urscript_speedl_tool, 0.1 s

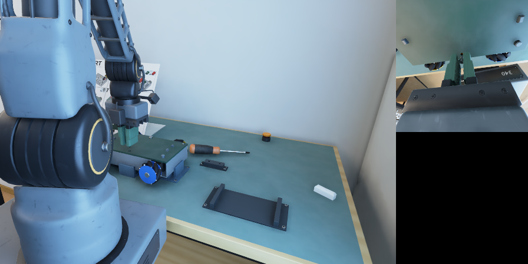R -176 259 612, 0 100 1, 92 0 -38, 9. Base. Camera 362, 1 35 94, 100 -3 0

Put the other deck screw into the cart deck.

speedl(in_tool([-0.001, -0.001, 0.031, 0.00, 0.00, 0.00]), a=5)
rq_move(255)
set_base([0.000, 0.000, 0.00])
